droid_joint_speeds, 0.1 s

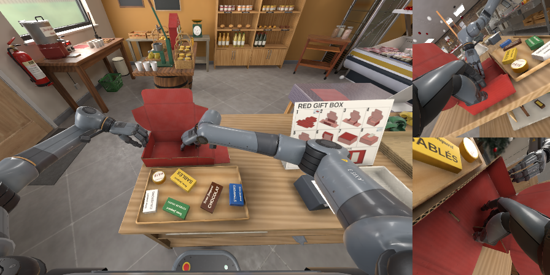R joints 63 34 -71 94 64 -51 -28, 588 62 847, 36 -11 -93, -5 99 -14, 38, tips 17 27 124, 29 109 121, 6 53 117, -15 79 121. L joints 39 67 -48 62 -40 82 79, 547 299 905, -2 -35 -94, -5 93 -35, 10, tips 16 -34 124, 25 -61 124, 6 -61 124, -14 -59 121. Torso joints 625. Base. Head 0 46. Camera 126 -1 1381, 70 0 -72, 0 -100 0

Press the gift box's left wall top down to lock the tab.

[0.00, -0.01, 0.00, 0.00, 0.00, 0.00, 0.00, 0.48, -0.020, -0.010, -0.002, 0.000, -0.012, -0.006, 0.000, 0.062, 0.020, 0.000, 0.000, 0.000, 0.00, 0.00, 0.00, -0.01, 0.00, 0.01, -0.01, 0.92, 0.000, 0.000, 0.000, 0.000, 0.010, 0.002, 0.000, 0.029, -0.009, 0.000, 0.000, 0.000, 0.000, 0.000, 0.000, 0.00, 0.00, 0.00]
